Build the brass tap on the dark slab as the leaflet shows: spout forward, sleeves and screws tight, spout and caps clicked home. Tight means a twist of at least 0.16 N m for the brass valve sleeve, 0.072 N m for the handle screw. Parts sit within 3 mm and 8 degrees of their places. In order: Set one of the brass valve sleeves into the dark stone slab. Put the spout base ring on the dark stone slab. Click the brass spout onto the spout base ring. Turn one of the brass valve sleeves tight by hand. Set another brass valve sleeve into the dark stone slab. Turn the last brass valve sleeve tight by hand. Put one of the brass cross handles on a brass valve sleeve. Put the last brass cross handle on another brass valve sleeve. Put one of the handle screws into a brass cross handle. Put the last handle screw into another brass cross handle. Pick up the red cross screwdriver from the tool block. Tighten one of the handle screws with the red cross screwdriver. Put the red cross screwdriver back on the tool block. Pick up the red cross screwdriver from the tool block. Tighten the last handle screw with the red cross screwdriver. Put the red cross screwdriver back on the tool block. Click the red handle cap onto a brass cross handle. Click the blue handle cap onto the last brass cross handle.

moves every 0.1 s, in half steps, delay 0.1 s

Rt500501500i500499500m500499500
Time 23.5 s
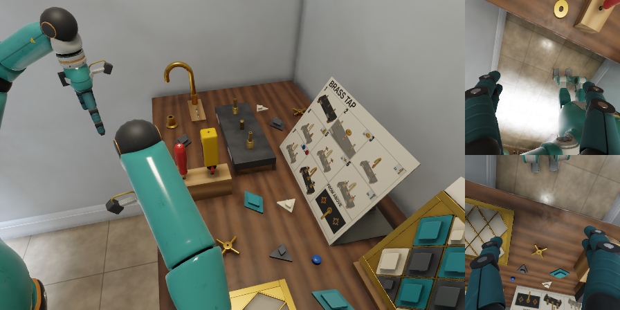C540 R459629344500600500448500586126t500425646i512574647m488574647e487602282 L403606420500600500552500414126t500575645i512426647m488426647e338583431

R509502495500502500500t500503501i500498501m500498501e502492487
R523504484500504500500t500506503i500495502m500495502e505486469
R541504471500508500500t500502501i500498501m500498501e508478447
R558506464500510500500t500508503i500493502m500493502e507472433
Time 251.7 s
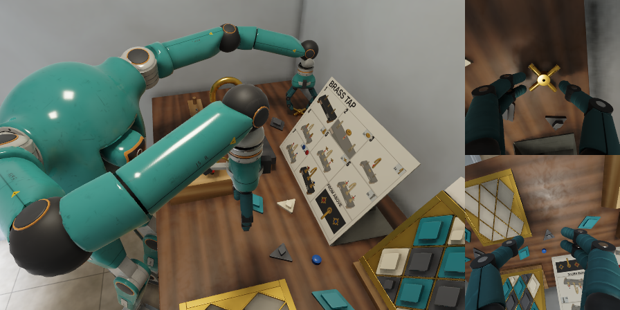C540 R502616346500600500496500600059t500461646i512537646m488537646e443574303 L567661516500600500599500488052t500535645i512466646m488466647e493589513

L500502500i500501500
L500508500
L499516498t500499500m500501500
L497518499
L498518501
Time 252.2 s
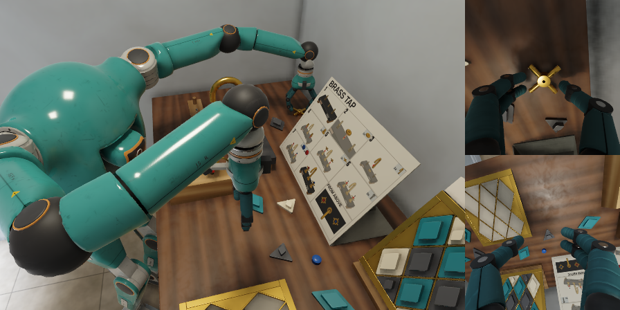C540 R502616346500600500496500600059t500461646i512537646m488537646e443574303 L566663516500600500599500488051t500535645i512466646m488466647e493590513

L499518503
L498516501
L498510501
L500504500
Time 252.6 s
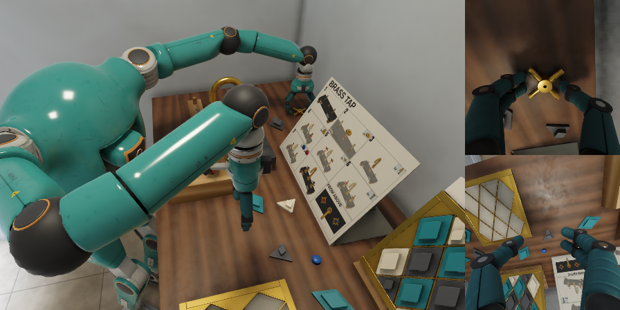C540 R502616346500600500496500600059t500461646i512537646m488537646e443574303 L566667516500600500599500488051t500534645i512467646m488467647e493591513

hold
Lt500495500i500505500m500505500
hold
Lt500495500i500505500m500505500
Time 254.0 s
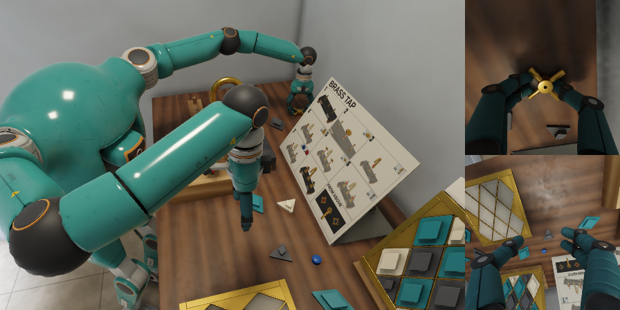C540 R502616346500600500496500600059t500461646i512537646m488537646e443574303 L566667516500600500599500488028t500522645i512478646m488477646e493591513

Li500512496m500513496
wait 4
L500502500
hold
hold
L500496500
L500490500
L498480501
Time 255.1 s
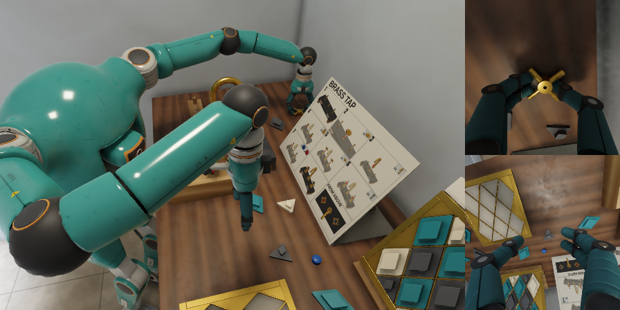C540 R502616346500600500496500600059t500461646i512537646m488537646e443574303 L566667516500600500599500488027t500522645i512479646m488477646e493591513

L497474499
L497472499
L496476498
L498480497
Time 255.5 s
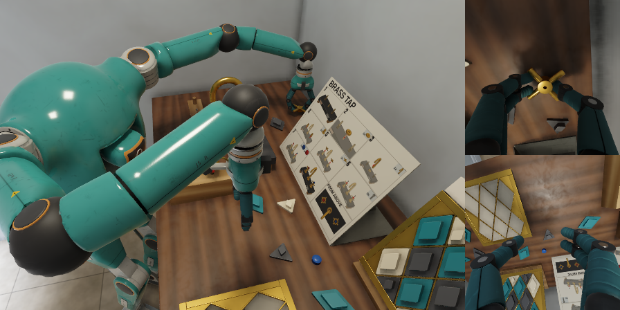C540 R502616346500600500496500600059t500461646i512537646m488537646e443574303 L565661516500600500599500488027t500522645i512479646m488477646e492588515

L499484498
L500490500
hold
hold
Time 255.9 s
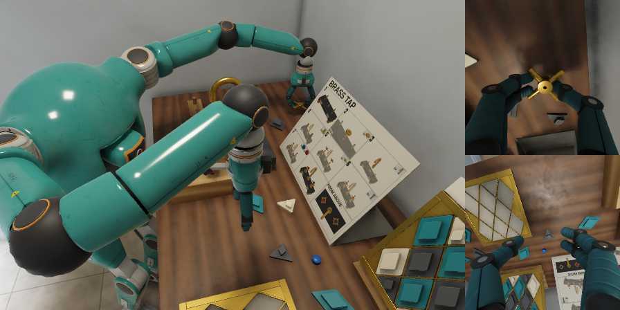C540 R502616346500600500496500600059t500461646i512537646m488537646e443574303 L565659516500600500599500488027t500522645i512479646m488477646e492587515

hold
L492486498500502500500
L482470497
L474454495500504500500
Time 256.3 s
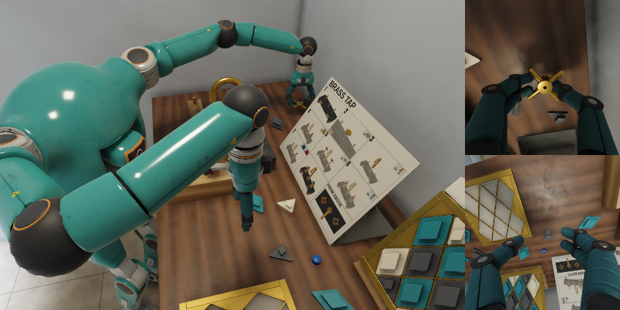C540 R502616346500600500496500600059t500461646i512537646m488537646e443574303 L564656516500600500599500487027t500522645i512479646m488477646e490585517

L465444493500508500500
L460440491500508500500
L456446493498510501500
L449456493498512501500
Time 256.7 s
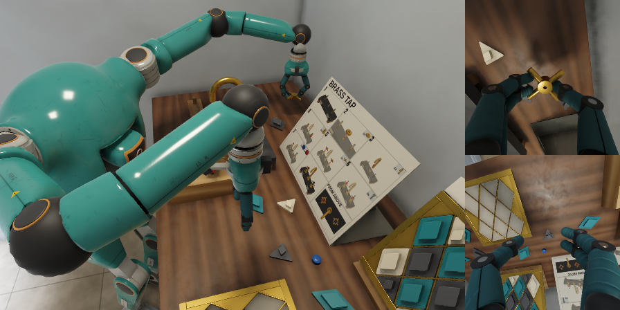C540 R502616346500600500496500600059t500461646i512537646m488537646e443574303 L555643514500600500598500480027t500522645i512479646m488477646e481578525

L445462489500514500500
L439462487500516500500
L435462487498516501500
L433466489499516503500
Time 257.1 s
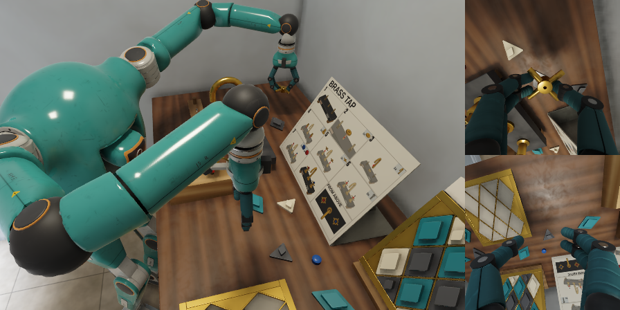C540 R502616346500600500496500600059t500461646i512537646m488537646e443574303 L542635512501600500595499469027t500522645i512479646m488477646e470573533

L433468489499516503500
L430472488499518503500
L426476488500518500500
L427484487500516500500
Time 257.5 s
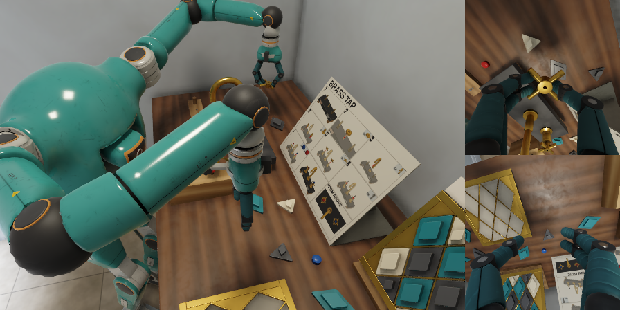C540 R502616346500600500496500600059t500461646i512537646m488537646e443574303 L526629509501600501590500457027t500522645i512479646m488477646e458571539

L432490487498514501500
L443496490499510503500
L457498490499508503500
L476500495
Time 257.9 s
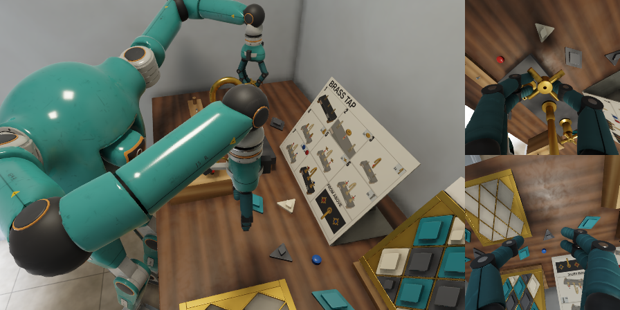C540 R502616346500600500496500600059t500461646i512537646m488537646e443574303 L514628506500600500586500450027t500522645i512479646m488477646e448570542

hold
hold
hold
L502500499
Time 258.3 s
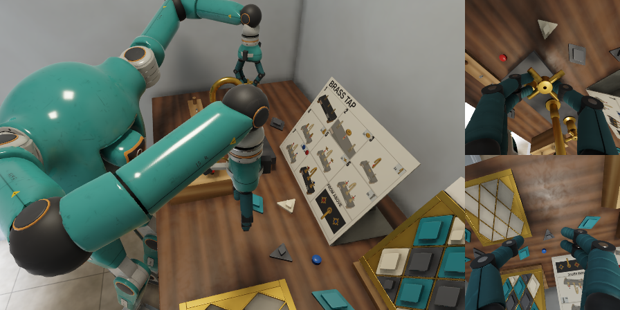C540 R502616346500600500496500600059t500461646i512537646m488537646e443574303 L513628506500600500586500449027t500522645i512479646m488477646e447570542

L503500498 B500500501
L506500494500502500500 B500499503
L508500493 B500498505
L509498492500502500500 B499498507
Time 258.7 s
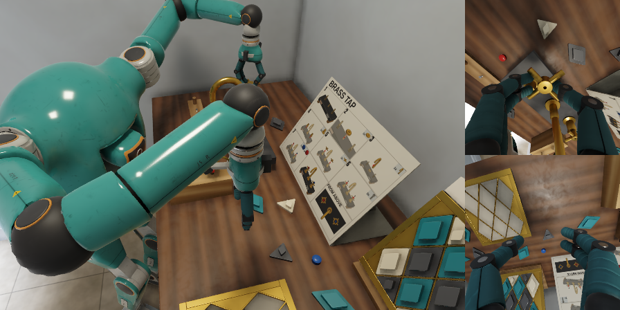C540 R502616347500600500495500600059t500461646i512537646m488537646e444574304 L513628506499600500586500449027t500522645i512479646m488477646e448570542

L513498490500504500500 B499497508
L516500488499504498500 B499497509
L518500487499504498500 B499496511
L521500485500506500500 B499496513
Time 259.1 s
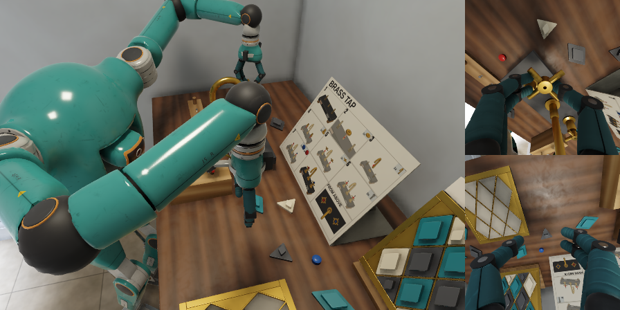C540 R503616349500600500492500600059t500461646i512537646m488537646e446574304 L513628506500600500586500449027t500522645i512479646m488477646e447570542

L522500482502506499500 B499495514
L524498481502506499500 B499495515
L526498480500506500500 B499495516
L528500477500508500500 B498494517
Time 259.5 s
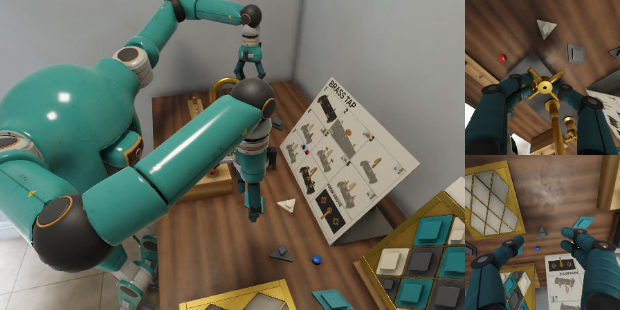C540 R505616352500600500488500599059t500461646i512537646m488537646e450574305 L513628506500600500586500449027t500522645i512479646m488477646e447571540

L531500477500508500500 B498494519
L530498476500508500500 B498493520
L531500475500508500500e536494483 B498493521
L535500472500508500500 B498493521
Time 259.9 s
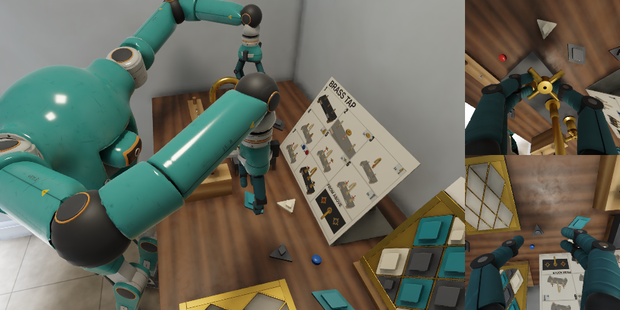C540 R507616357500600500482500598059t500461646i512537646m488537646e455574306 L513628506499600500586501449027t500522645i512479646m488477646e446571538

L537498471499508498500 B499493522
L535504472500510500500 B499492523
L538498470500510500500 B498492524
L538498470500510500500 B498492523
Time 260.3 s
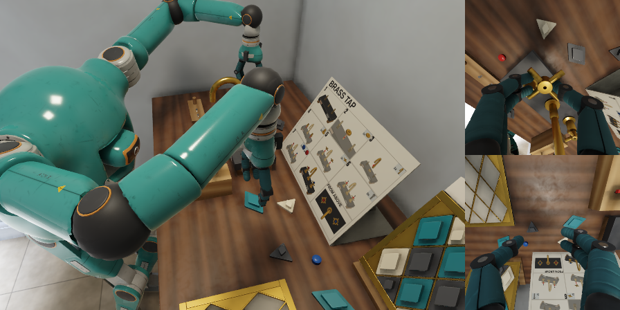C540 R510616362500600500475500597059t500461646i512537646m488537646e461574308 L513628506499600500586500449027t500522645i512479646m488477646e445571535

L538498470501510497500 B498492524
L538500470501510497500 B498492524
L538500470500510500500e539498475 B498492524
L538500470500510500500 B498492524
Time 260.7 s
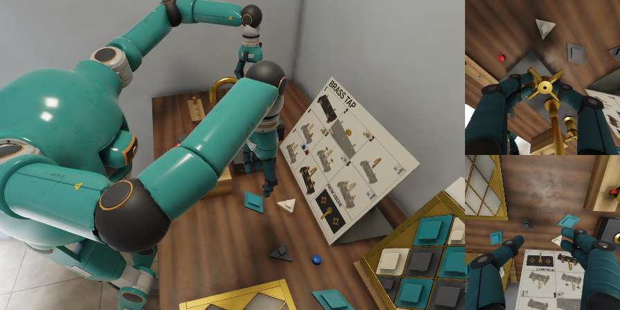C540 R512616369500600500468500595059t500461646i512537646m488537646e467574311 L514628505500600500586500448027t500522645i512479646m488477646e444572531

L537498469500510500500 B498492524
L537496469499508498500 B498492524
L538500470500508500500 B498492524
L537500471500510500500 B498492524
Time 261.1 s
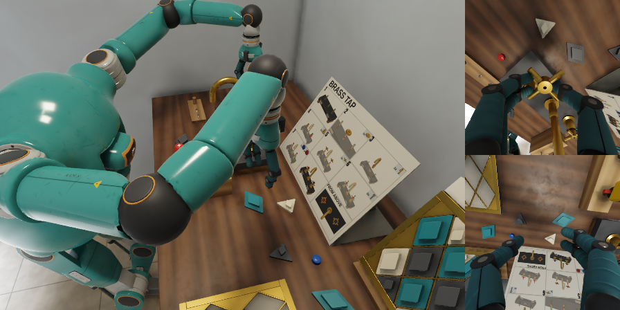C540 R513616375500600500461500592059t500461646i512537646m488537646e473574314 L514628505500600500586500449027t500522645i512479646m488477646e442572527

L537500471500510500500 B498492523
L535500472502508499500 B498493522
L533500473502508499500 B498493521
L532500476499508498500 B498493520
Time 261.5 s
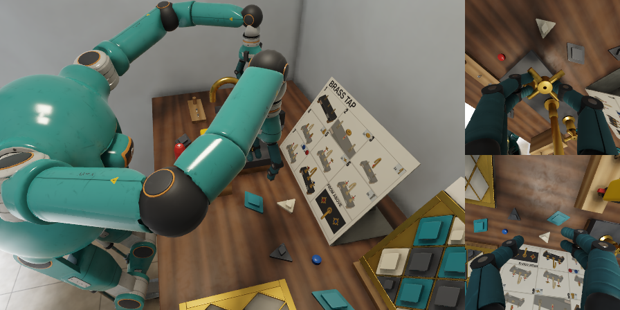C540 R514616380500600500455500589059t500461646i512537646m488537646e478574317 L513628505500600501586500449026t500522645i512479646m488477646e441573522

L531500475499508498500 B498493519
L528500477500508500500 B499494518
L527498479500508500500 B499495518
L526498480500506500500 B499495517
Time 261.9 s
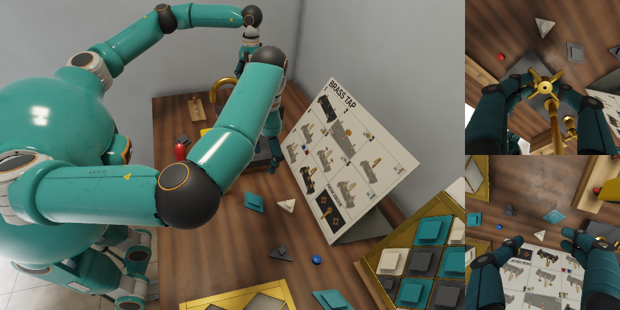C540 R514616385500600500450500586059t500461646i512537646m488537646e482574320 L514628505500600500586500449026t500522645i512479646m488477646e440574518

L524500481500506500500 B499495515
L522500482500506500500 B499495513
L519500484500504500500 B498496512
L516500488500504500500 B499496511
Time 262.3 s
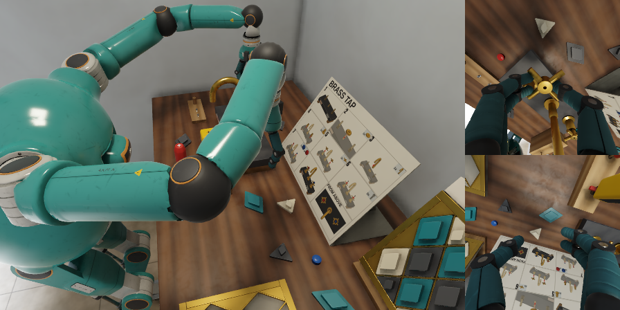C540 R515616389500600500446500584059t500461646i512537646m488537646e485574322 L514628505500600500586500449026t500522645i512479646m488477646e440574515

L513498490500504500500 B499497509
L514498492 B499498507
L509500492502502499500 B500498506
L507500496 B500498505
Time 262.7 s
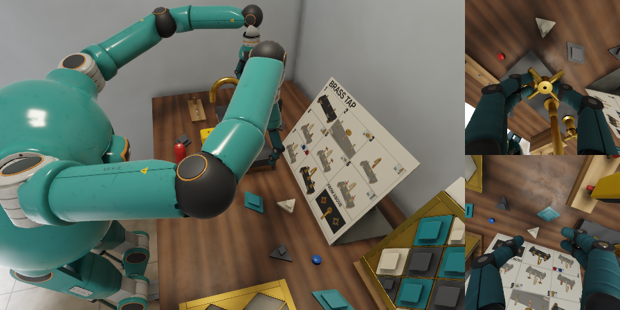C540 R514616391500600500444500583059t500461646i512537646m488537646e487574324 L513628505500600500586500449026t500522645i512479646m488477646e439575513

L505500497500502500500
hold
hold
hold
hold
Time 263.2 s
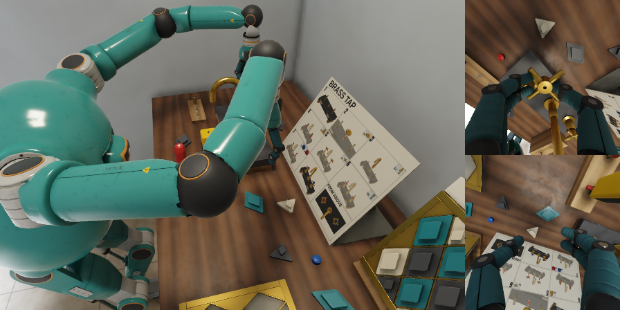C540 R514616391500600500444500583059t500461646i512537646m488537646e487574324 L514628505500600500586500449026t500522645i512479646m488477646e440575512

L491500496
L483500494
L474502492501500497500
L470504488
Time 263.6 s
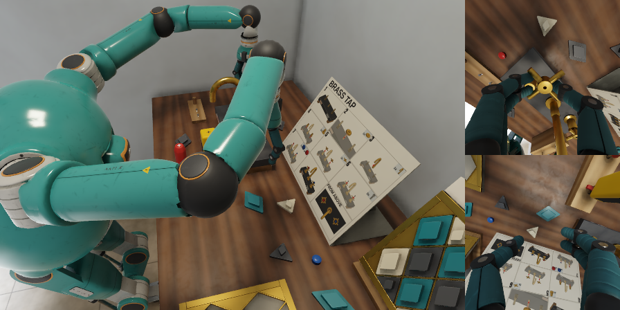C540 R515616391500600500444500583059t500461646i512537646m488537646e487574324 L510628503501600501586500448026t500522645i512479646m488477646e436574515

L465506488
L467508487499500498500
L470512488
L472514488499500498500
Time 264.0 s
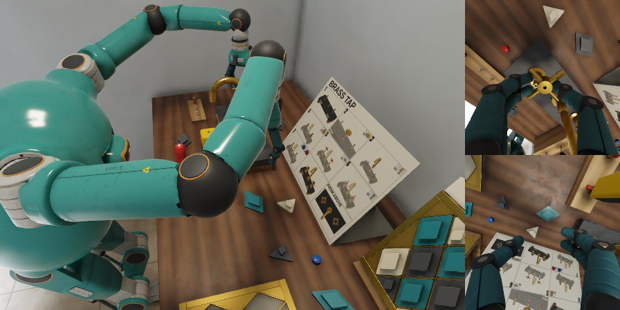C540 R514616391500600500444500583059t500461646i512537646m488537646e487574324 L503630501502600501586498448026t500522645i512479646m488477646e430574520

L474516487
L480516489
L488514491500500500500
L491512493
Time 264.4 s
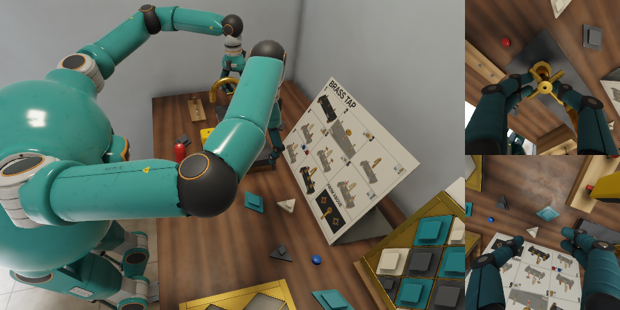C540 R514616391500600500444500583059t500461646i512537646m488537646e487574324 L499634498503600501586498449026t500522645i512479646m488477646e426575522

hold
L497502499
hold
Lt500484494i500511497m500511497
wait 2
L501502502
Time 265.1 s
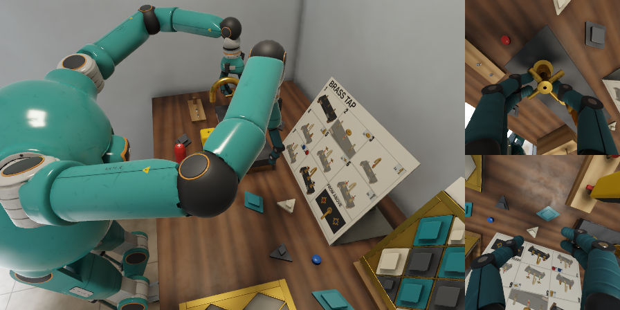C540 R515616391500600500444500583059t500461646i512537646m488537646e487574324 L498635498503600501586498449026t500521645i512479646m488477646e426575522

L502504503501500502500
L501506502499500503500
L500506500499502503500
L500504500499502503500
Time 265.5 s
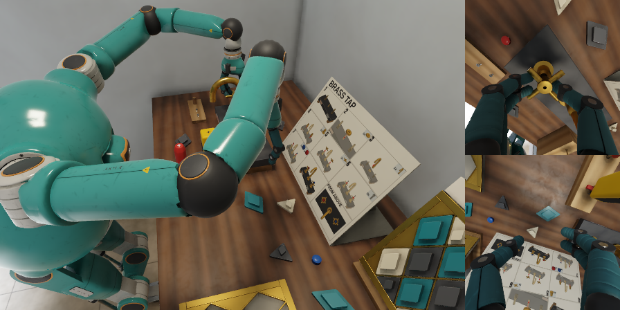C540 R515616391500600500444500583059t500461646i512537646m488537646e487574324 L498636498501600500586499448026t500521645i512479646m488477646e427576522

L499502503
L499502503
hold
hold
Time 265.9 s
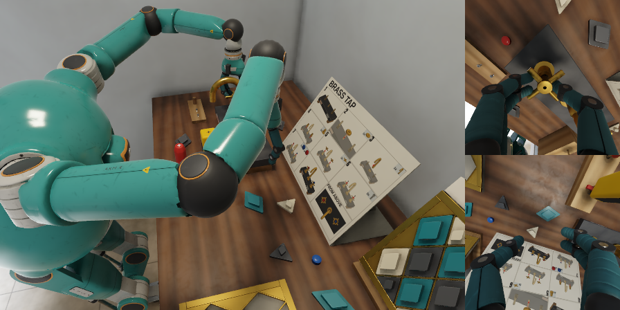C540 R515616391500600500444500583059t500461646i512537646m488537646e487574324 L498636499501600500585500448026t500521645i512479646m488477646e427576522

hold
hold
L501500497
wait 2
L500502500
L500504500
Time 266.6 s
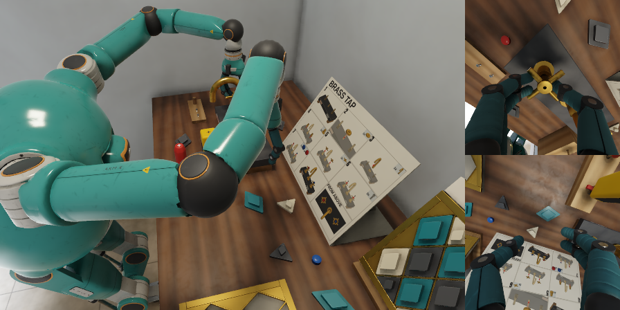C540 R515616391500600500444500583059t500461646i512537646m488537646e487574324 L498637498501600500585500448026t500521645i512479646m488477646e427576522

L500504500
hold
hold
L500500500
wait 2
L500502500
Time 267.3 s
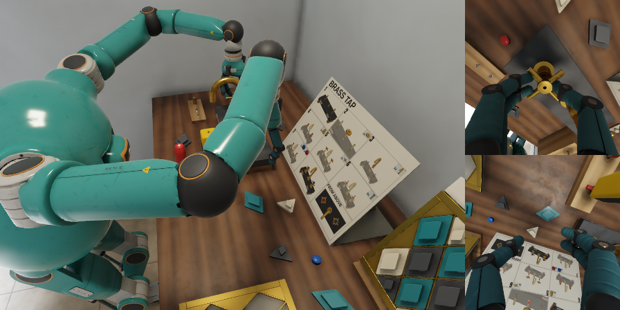C540 R515616391500600500444500583059t500461646i512537646m488537646e487574324 L498637498501600500585500448026t500521645i512479646m488477646e427576522

L500504500
L500504500
L500506500
hold
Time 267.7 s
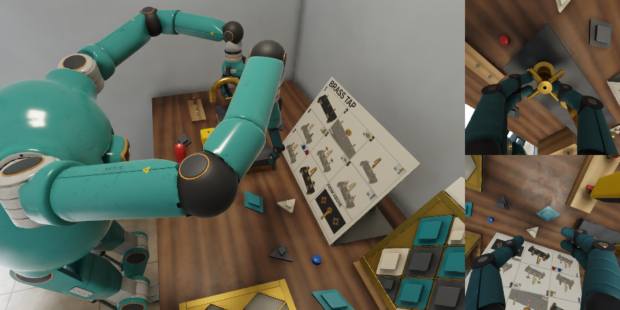C540 R514616391500600500444500583059t500461646i512537646m488537646e487574324 L498638498501600500585500448026t500521645i512478646m488477646e427577522

L498504501
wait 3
L500500500
L500502500
L500504500
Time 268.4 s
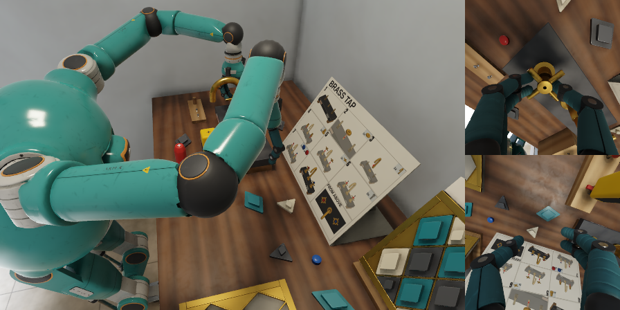C540 R515616391500600500444500583059t500461646i512537646m488537646e487574324 L498639498501600500585500448026t500521645i512479646m488477646e427577522

L500506500
L500508500
L501506502
L500506500
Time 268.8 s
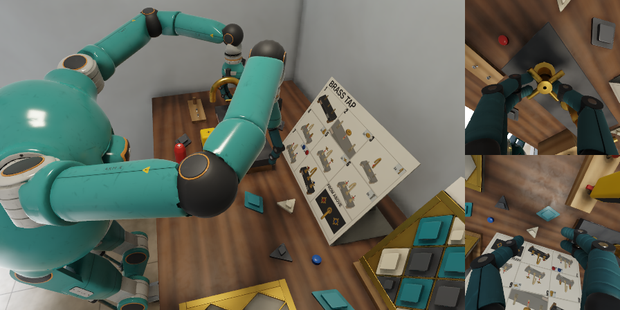C540 R514616391500600500444500583059t500461646i512537646m488537646e487574324 L498640499501600500585500448026t500521645i512479646m488477646e427577522

hold
hold
Lt500489496i500509498m500509498
L500504500t500497499i500503499m500503499
Lt500501500i500499500m500499500
